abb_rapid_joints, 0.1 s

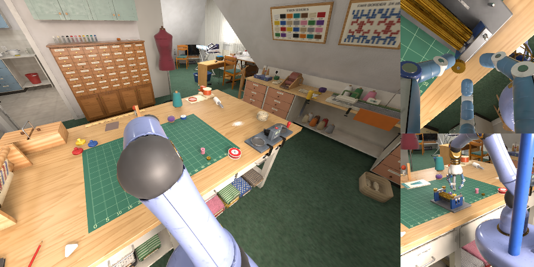R joints -46 23 -53 103 20 64 153, 487 29 150, 0 0 -100, -97 -23 0, 38, tips 0 -27 147, 24 13 146, -24 13 147. Torso joints 530. Camera 14 105 689, 68 -42 -60, -52 -85 0
MoveAbsJ [-46.0,22.9,-52.7,103.0,20.2,63.8,153.1], vmax, fine, tool0;
g_MoveTo 38.2;
Set_thumb [0.0,-26.8,146.8];
Set_index [23.7,13.3,146.4];
Set_middle [-23.7,13.4,146.6];
Set_torso [530.1];

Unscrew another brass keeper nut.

MoveAbsJ [-50.5,23.9,-56.2,103.3,22.0,64.5,163.3], vmax, fine, tool0;
Set_index [24.0,13.5,146.5];
Set_middle [-23.8,13.4,146.5];
